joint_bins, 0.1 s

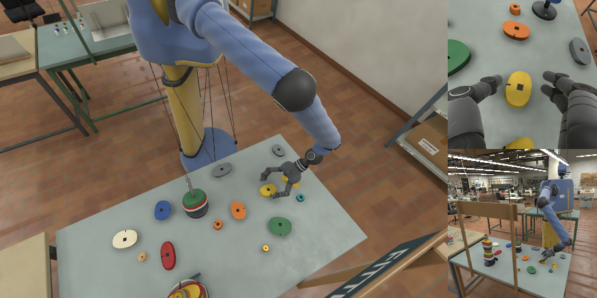R joints 86 38 -141 81 -79 12 -6, 559 -576 57, -57 -38 -73, -68 72 16, 78, tips 0 -51 177, 15 50 178, -15 50 178. Torso joints 895. Base. Camera 476 -1096 1076, -16 55 -82, 96 27 -1

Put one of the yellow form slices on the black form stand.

126 128 128 126 130 127 128 132 128 128 128 128 128 128 128 128 128 128 128 128 128
